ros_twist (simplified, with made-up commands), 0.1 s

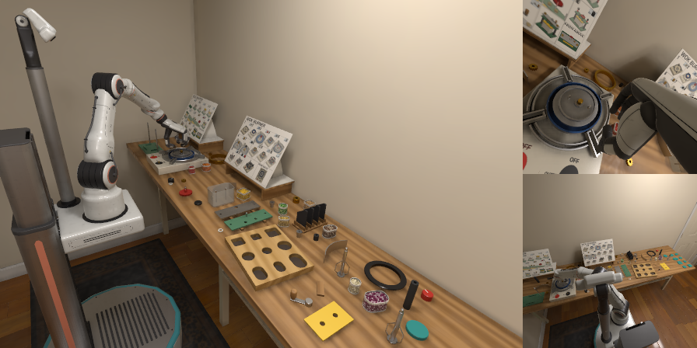R 538 431 139, 0 -1 -100, 99 -14 0, 17, tips 24 40 155, 24 94 157, 9 61 105, -14 57 94, -30 55 85. Base. Camera -34 -1216 748, 54 73 -41, 82 -57 5

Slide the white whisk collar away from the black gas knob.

twist: {linear: {x: -0.122, y: -0.191, z: -0.001}, angular: {x: 0.00, y: -0.05, z: -0.31}}
gripper: {position: 0.017}
thumb: {thumb_x: 0.000, thumb_y: 0.000, thumb_z: 0.000}
index: {index_x: 0.000, index_y: 0.000, index_z: 0.000}
middle: {middle_x: 0.000, middle_y: 0.000, middle_z: 0.000}
ring: {ring_x: 0.000, ring_y: 0.000, ring_z: 0.000}
little: {little_x: 0.000, little_y: 0.000, little_z: 0.000}
cmd_vel: {linear: {x: 0.000, y: 0.000}, angular: {z: 0.00}}
